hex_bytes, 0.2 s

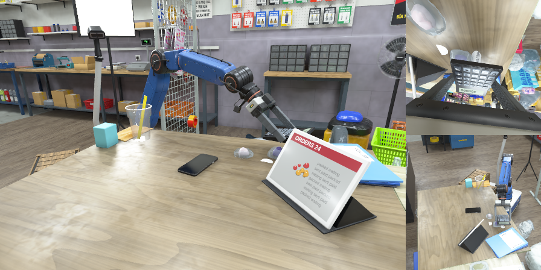R 298 313 882, 60 66 -45, 59 0 81, 109. Camera 387, -1 33 94, 100 2 0

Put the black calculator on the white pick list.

67E8C79CB7827FB7BC391
